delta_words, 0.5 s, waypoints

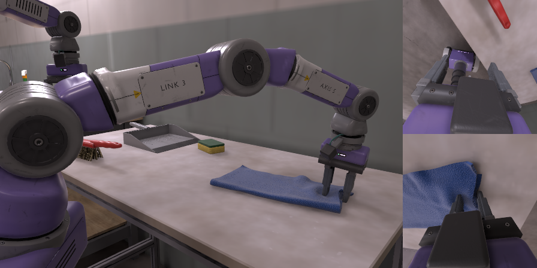R 316 307 722, -4 99 15, 81 12 -57, 35. L -365 124 903, 0 100 0, 100 0 2, 94. Camera 323, 0 22 98, 100 1 0

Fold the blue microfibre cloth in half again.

R left 4 down 1 away 3 tipaway 0 close 25 L right 0
